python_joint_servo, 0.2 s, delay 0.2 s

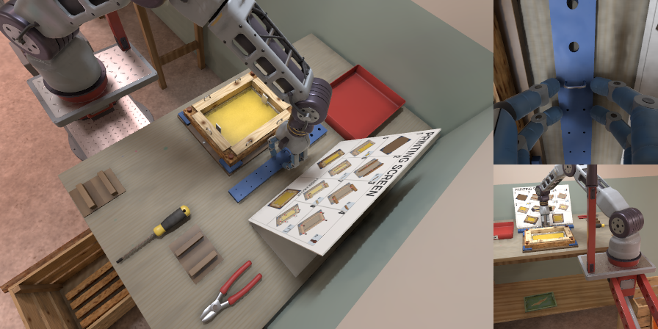R joints -30 52 73 0 55 30, 889 348 853, 0 0 -100, 100 0 0, 33, tips 18 -24 147, 18 24 146, -18 25 146, -18 -24 146. Torso joints 380. Base. Camera 1036 -15 1505, -27 35 -90, 65 75 10
arm.servo_j([-0.528, 0.915, 1.267, 0.001, 0.964, 0.529])
arm.gripper.move(0.033)
arm.move_thumb(0.018, -0.024, 0.147)
arm.move_index(0.018, 0.024, 0.146)
arm.move_middle(-0.018, 0.025, 0.146)
arm.move_ring(-0.018, -0.024, 0.146)
torso.move(0.380)
base.move(0.000, 0.000, 0.000)

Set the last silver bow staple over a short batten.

arm.servo_j([-0.528, 0.915, 1.268, 0.001, 0.961, 0.528])
arm.gripper.move(0.025)
arm.move_thumb(0.018, -0.019, 0.147)
arm.move_index(0.018, 0.020, 0.146)
arm.move_middle(-0.018, 0.021, 0.146)
arm.move_ring(-0.018, -0.020, 0.146)
